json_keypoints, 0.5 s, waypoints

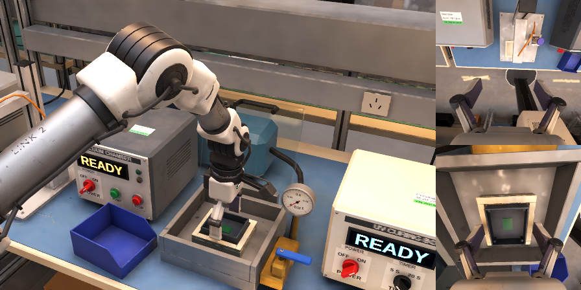R 599 -421 922, 0 0 -100, -100 0 0, 91. L 563 247 1255, 0 0 -100, 0 -100 0, 96. Camera -125 -727 1586, 79 35 -51, 42 -91 1
{"right": {"points": [598.9, -421.5, 1042.3, 654.0, -421.3, 922.2, 543.5, -421.2, 922.4]}, "left": {"points": [563.3, 247.3, 1374.8, 563.2, 189.4, 1254.8, 563.2, 305.4, 1254.9]}}

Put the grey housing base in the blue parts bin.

{"right": {"points": [599.2, -421.2, 1040.2, 634.3, -420.9, 920.2, 563.8, -420.9, 920.3]}, "left": {"points": [564.1, 247.3, 1374.5, 563.7, 189.5, 1254.4, 563.8, 305.5, 1254.6]}}
